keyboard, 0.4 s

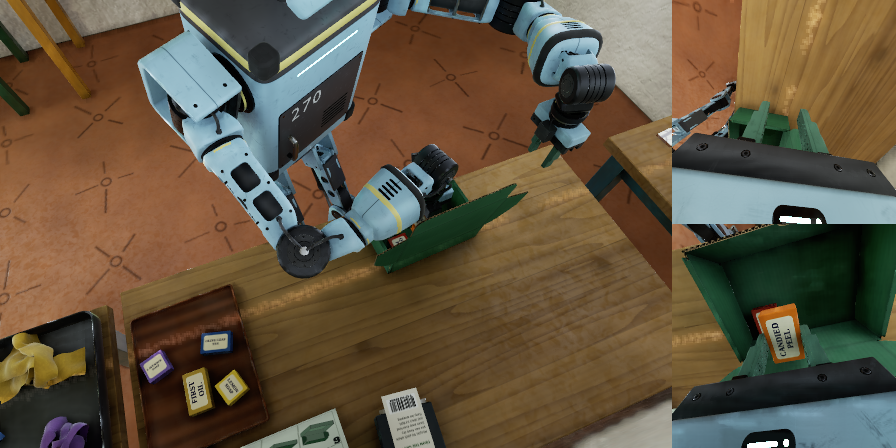R 173 874 489, 0 100 0, 92 0 40, 44. L 450 770 597, 0 100 0, 39 0 -92, 40. Base. Camera 999, -3 88 48, 100 3 0

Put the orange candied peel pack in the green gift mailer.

R> d88 f34 w28 x10
